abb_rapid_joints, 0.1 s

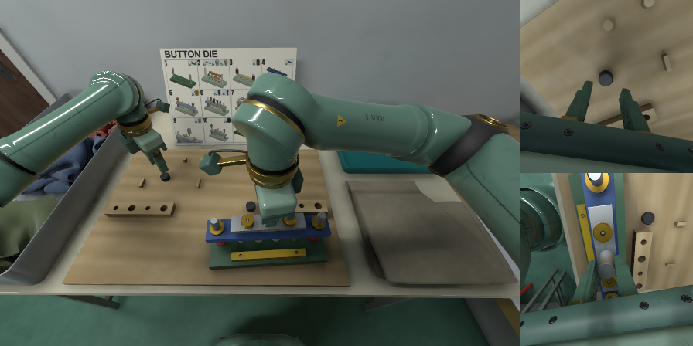R joints 90 15 -76 119 -143 133 134, 359 -17 158, 0 0 -100, 99 17 0, 24. L joints 74 43 -60 87 113 -124 -140, 557 282 79, 0 0 -100, -66 -76 0, 40. Torso joints 267. Base. Head 0 50. Camera 173 0 497, 64 0 -77, 0 -100 0
T_ROB_R: MoveAbsJ [89.6,15.0,-75.8,119.4,-142.9,132.9,134.1], vmax, fine, tool0;
T_ROB_R: g_MoveTo 24.0;
T_ROB_L: MoveAbsJ [74.0,42.5,-59.8,87.0,113.2,-124.4,-139.9], vmax, fine, tool0;
T_ROB_L: g_MoveTo 39.8;
Set_torso [267.5];
Set_base [0.0,0.0,0.0];
Set_head [-0.1,50.1];

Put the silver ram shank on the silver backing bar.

T_ROB_R: MoveAbsJ [88.4,14.8,-75.1,119.6,-144.9,134.7,141.6], vmax, fine, tool0;
T_ROB_R: g_MoveTo 38.0;
Set_head [-0.2,50.1];
